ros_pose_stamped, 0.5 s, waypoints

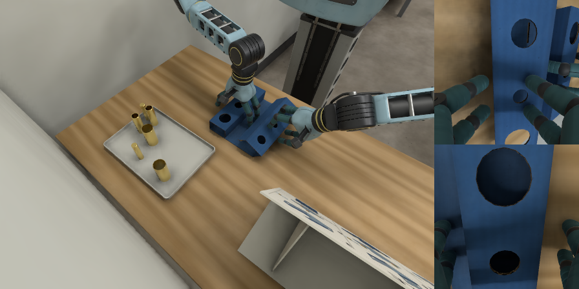R 408 -54 19, 1 -8 -100, 0 -100 8, 112, tips 19 -66 131, 19 66 131, -19 66 131, -19 -66 131. L 410 101 44, -1 -65 -76, -1 -76 65, 37, tips 19 27 131, 19 -26 131, -19 -26 131, -19 27 131. Base. Camera 840 243 594, -41 -38 -83, -64 77 -3
right_pose: {position: {x: 0.4083, y: -0.0536, z: 0.0188}, orientation: {x: 0.999, y: -0.002, z: 0.004, w: 0.038}}
right_gripper: {position: 0.1117}
right_thumb: {thumb_x: 0.0187, thumb_y: -0.0660, thumb_z: 0.1310}
right_index: {index_x: 0.0186, index_y: 0.0660, index_z: 0.1308}
right_middle: {middle_x: -0.0186, middle_y: 0.0664, middle_z: 0.1309}
right_ring: {ring_x: -0.0186, ring_y: -0.0664, ring_z: 0.1307}
left_pose: {position: {x: 0.4101, y: 0.1006, z: 0.0441}, orientation: {x: 0.938, y: -0.006, z: -0.002, w: 0.346}}
left_gripper: {position: 0.0369}
left_thumb: {thumb_x: 0.0192, thumb_y: 0.0268, thumb_z: 0.1309}
left_index: {index_x: 0.0186, index_y: -0.0263, index_z: 0.1309}
left_middle: {middle_x: -0.0186, middle_y: -0.0262, middle_z: 0.1309}
left_ring: {ring_x: -0.0186, ring_y: 0.0273, ring_z: 0.1310}
base: {forward: 0.0000, left: 0.0000, turn_left: 0.000}

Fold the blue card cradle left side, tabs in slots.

right_pose: {position: {x: 0.4076, y: -0.0558, z: 0.0110}, orientation: {x: 0.998, y: -0.002, z: 0.003, w: 0.061}}
right_thumb: {thumb_x: 0.0187, thumb_y: -0.0621, thumb_z: 0.1323}
right_index: {index_x: 0.0186, index_y: 0.0659, index_z: 0.1309}
right_middle: {middle_x: -0.0186, middle_y: 0.0663, middle_z: 0.1310}
right_ring: {ring_x: -0.0186, ring_y: -0.0564, ring_z: 0.1347}
left_pose: {position: {x: 0.4098, y: 0.0894, z: 0.0427}, orientation: {x: 0.954, y: -0.006, z: -0.001, w: 0.300}}
left_gripper: {position: 0.0155}
left_thumb: {thumb_x: 0.0183, thumb_y: 0.0191, thumb_z: 0.1292}
left_index: {index_x: 0.0186, index_y: -0.0135, index_z: 0.1281}
left_middle: {middle_x: -0.0186, middle_y: -0.0135, middle_z: 0.1281}
left_ring: {ring_x: -0.0186, ring_y: 0.0146, ring_z: 0.1280}
base: {forward: 0.0000, left: 0.0001, turn_left: 0.000}
